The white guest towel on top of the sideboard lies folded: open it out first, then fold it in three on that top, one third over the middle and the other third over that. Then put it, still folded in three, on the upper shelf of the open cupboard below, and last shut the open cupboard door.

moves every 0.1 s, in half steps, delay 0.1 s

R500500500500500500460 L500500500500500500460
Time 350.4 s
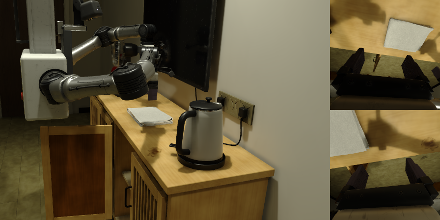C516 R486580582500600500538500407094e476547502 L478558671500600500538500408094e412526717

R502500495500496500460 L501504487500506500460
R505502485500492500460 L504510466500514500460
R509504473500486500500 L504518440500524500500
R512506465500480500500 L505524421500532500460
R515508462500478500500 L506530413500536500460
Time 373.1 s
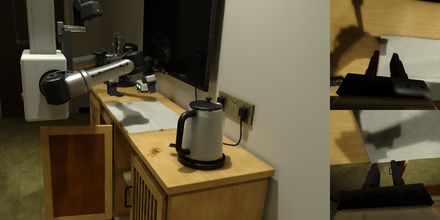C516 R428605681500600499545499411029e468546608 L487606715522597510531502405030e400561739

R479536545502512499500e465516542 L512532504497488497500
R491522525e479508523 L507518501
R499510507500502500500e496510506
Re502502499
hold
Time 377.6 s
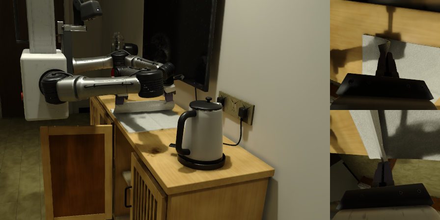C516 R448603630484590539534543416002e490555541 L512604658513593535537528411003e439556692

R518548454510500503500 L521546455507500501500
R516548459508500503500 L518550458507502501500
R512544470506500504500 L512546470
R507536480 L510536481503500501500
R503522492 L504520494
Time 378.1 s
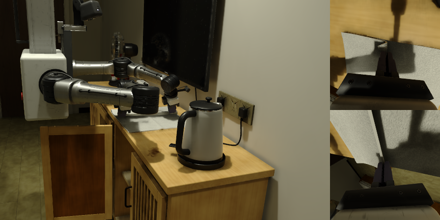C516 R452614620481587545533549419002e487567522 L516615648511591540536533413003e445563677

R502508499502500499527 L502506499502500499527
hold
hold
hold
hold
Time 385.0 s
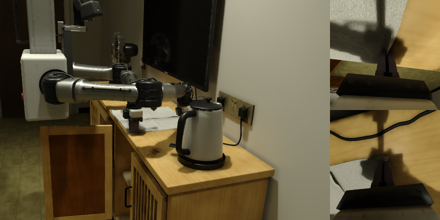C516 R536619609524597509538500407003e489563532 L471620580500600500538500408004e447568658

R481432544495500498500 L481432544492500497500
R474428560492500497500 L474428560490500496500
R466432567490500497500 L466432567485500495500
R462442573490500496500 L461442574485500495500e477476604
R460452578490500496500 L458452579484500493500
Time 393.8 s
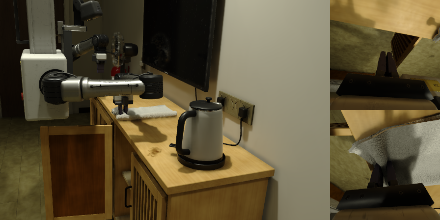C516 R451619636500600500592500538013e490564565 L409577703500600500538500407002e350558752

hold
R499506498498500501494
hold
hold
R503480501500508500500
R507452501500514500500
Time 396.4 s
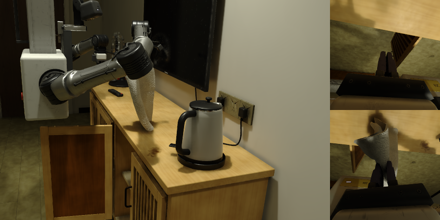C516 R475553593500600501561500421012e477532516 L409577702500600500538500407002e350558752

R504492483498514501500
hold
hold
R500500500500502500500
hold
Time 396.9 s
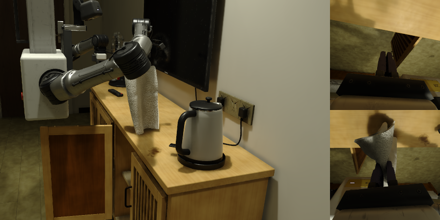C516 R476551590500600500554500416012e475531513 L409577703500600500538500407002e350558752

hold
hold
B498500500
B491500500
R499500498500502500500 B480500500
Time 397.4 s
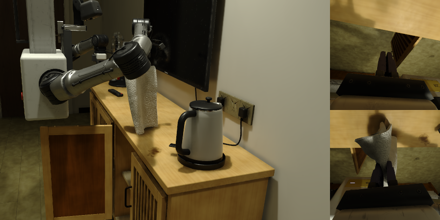C516 R475551590500600500554500416012e475531512 L408577702500600500538500407002e349558751

B468500501
R492502497 B456500501
B447500501
B440500501
B435500501
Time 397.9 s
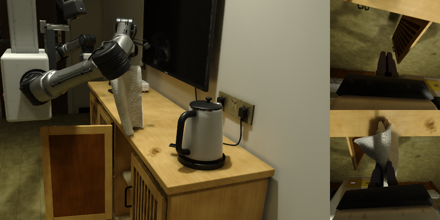C516 R456551582500600500554500416012e459531506 L389577695500600500538500408002e333558745

B432500501
B433500501
B435500501
B439500501
B446500501
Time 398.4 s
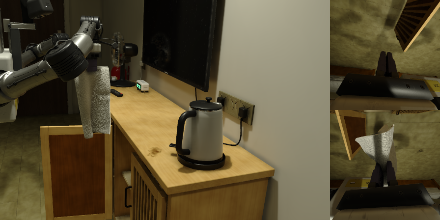C516 R423551569500600500554500416012e427531493 L356577681499600500539500408002e300558731

B455501501
B465501501
B476500500
B488499500
hold
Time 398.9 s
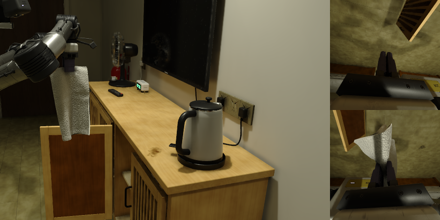C516 R405552562500600500554500416012e407531485 L337577674499600500539500408002e279558723

hold
hold
hold
hold
hold
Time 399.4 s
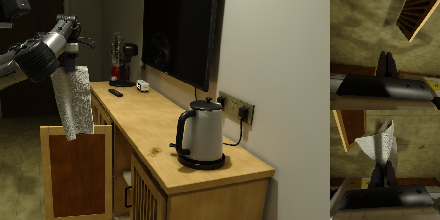C516 R406551562500600500554500416012e406531485 L338577674500600500539500408002e278558723

hold
hold
hold
hold
hold
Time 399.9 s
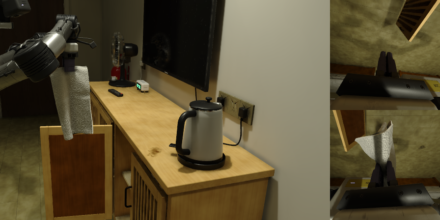C516 R406551562500600500554500416012e406531485 L338577674500600500539500408002e278558722

hold
hold
hold
hold
hold
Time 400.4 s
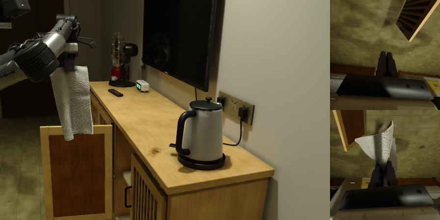C516 R406551562500600500554500416012e406531484 L338577674500600500539500408002e278558722

hold
hold
hold
R499524503504508499500
R497554503507518497500
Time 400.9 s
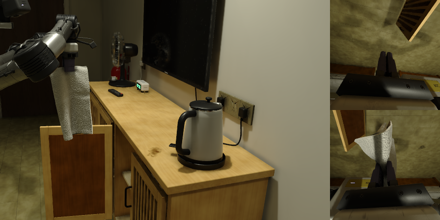C516 R406552562500600500554500416012e406531484 L338577674500600500539500408002e278558722

R496584506512526497500
R497602508516532496500
R497610508517536495500
R497608508517536495500e500544474
R497606508517536495500
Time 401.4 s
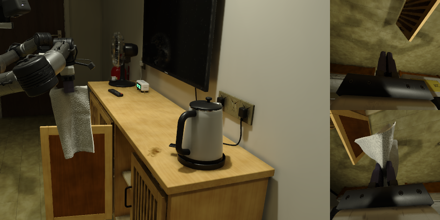C516 R405576564505599512531509405012e407541479 L338577674500600500539500408002e278558722

R496604506517536495500
R496602506517536495500
R496600506517536495500
R499598507517536495500
R499598507517536495500e506552498
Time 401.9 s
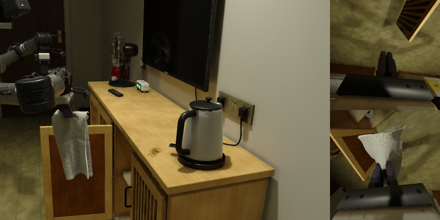C516 R404603566515596523501523403012e408554474 L338577674500600500539500408002e278558722

R498598505517536495500e505552502
R498596505517536493500
R498596505517536493500
R498596505517538495500
R498596505517538495500
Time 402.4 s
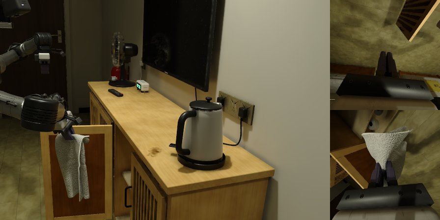C516 R404629568529591530473538412012e410570475 L338577674500600500539500408002e278558722

R498598505517536493500e499578513
R500598504517536493500e493580516
R500598504517536495500e481594512
R498600505517536495500e464614501
R498604505517536493500e447626497
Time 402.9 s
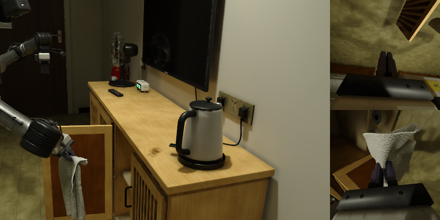C516 R403655569543584532449552431012e408592479 L338577674500600500539500408002e278558722

R497606503517538493500e433626494
R497608503517538493500e423622496
R500610504517536493500e411618499
R500608504517534493500e399612501
R499590503515530494500e399594501
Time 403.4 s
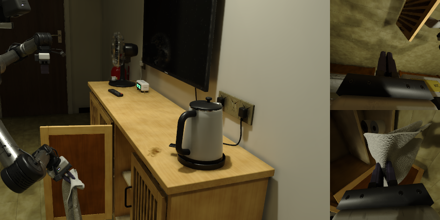C516 R403683570557577528434563459011e391623479 L338577674500600500539500408002e278558722

R498568501511522496500e413572502
R501538497506514498500e447540502
Re478516500
hold
hold
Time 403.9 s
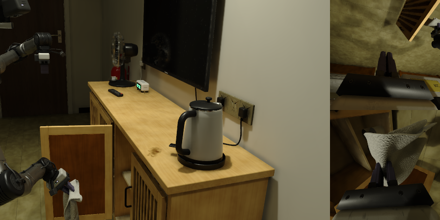C516 R402695570562574525431567472011e373639480 L338577674500600500539500408002e278558722

hold
R498500501
R498500501
hold
hold
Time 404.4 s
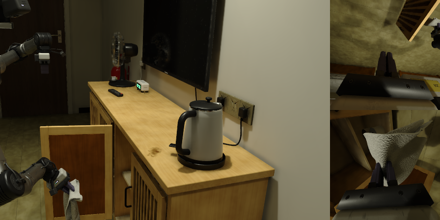C516 R402695570562574525431567472011e373639480 L338577674500600500539500408002e278558722

hold
R500500500503500501500
R500500504
R497496514500498500500e492508507
R493492531500496500500e484520519
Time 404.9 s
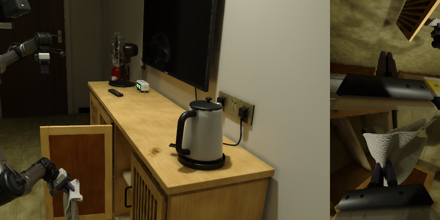C516 R402695571562574526431567472011e373639480 L338577674500600500539500408002e278558722

R488488546502494499500e474530527
R484484562502492499500e464540538
R482478569500490500500e451546550
R486474572500490500500e437550557
R489472571502492499500e424552563
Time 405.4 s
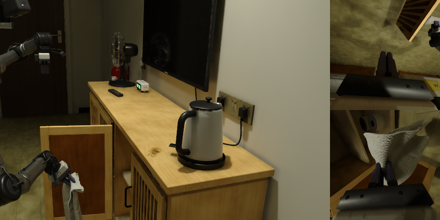C516 R399691585560575530433567466011e366647489 L338577674500600500539500408002e278558722

R494472561502494499500e410552566
R500476543e397546567
R505484524502502499500e386536565
R508496503501506497500e380526561
R507508484499508498500e380516554
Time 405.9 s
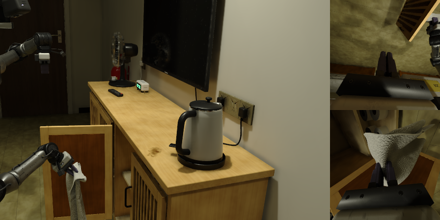C516 R399685597558574532434567465011e342659506 L338577674500600500539500408002e278558722

R505520468499510498500e384506548
R500526457500510500500e391496541
R496530452500510500500e404490534
R492530454502508499500e419488528
R491526461501508497500e435488521
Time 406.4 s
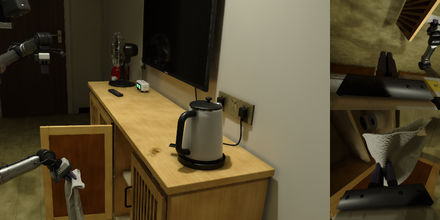C516 R399691587561575527432567470011e314660518 L338577674500600500539500408002e278558722

R491518471e457490515
R494510485500504500500e478494509
Re491498506
hold
hold
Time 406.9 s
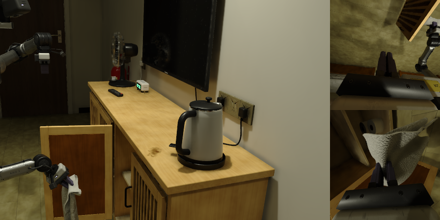C516 R397695582562574525431567472011e304658521 L338577674500600500539500408002e278558722

R500500500
hold
hold
R502500499
hold
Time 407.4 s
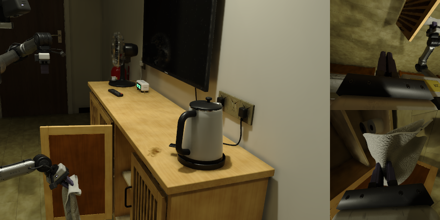C516 R397695582562574525431567472011e304658521 L338577674500600500539500408002e278558722

hold
hold
hold
hold
hold
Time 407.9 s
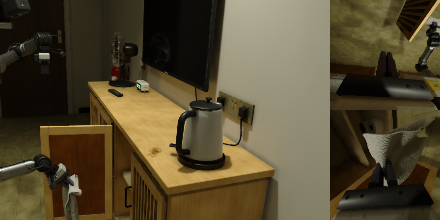C516 R397695582562574525431567472011e304658521 L338577674500600500539500408002e278558722

hold
hold
hold
hold
hold
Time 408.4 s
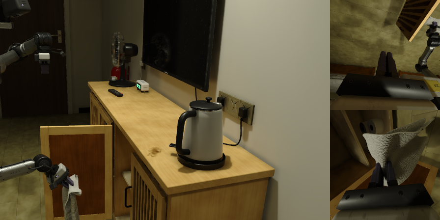C516 R397695582562574525431567472011e304658521 L338577674500600500539500408002e278558722

hold
hold
hold
hold
hold
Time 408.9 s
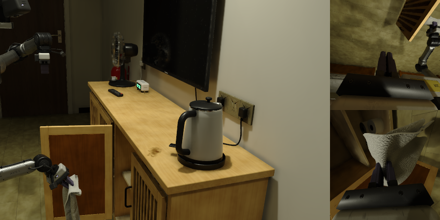C516 R397695582562574525431567472011e304658521 L338577674500600500539500408002e278558722

hold
hold
hold
hold
B501500500
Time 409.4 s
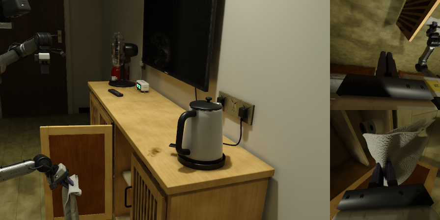C516 R397695582562574525431567472011e304658521 L338577674500600500539500408002e278558722

B507500500
R503498501 B517500500
B529500500
R513496506 B540500500
B549500499
